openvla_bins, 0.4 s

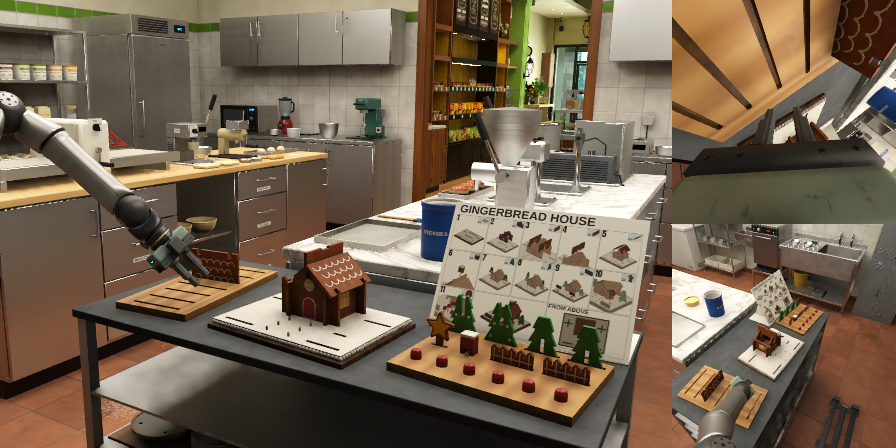R -335 129 1598, 67 71 23, 49 -65 59, 26. Base. Camera 525, 1 -98 -20

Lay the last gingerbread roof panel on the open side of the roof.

87 118 190 58 135 92 60 128 128 128
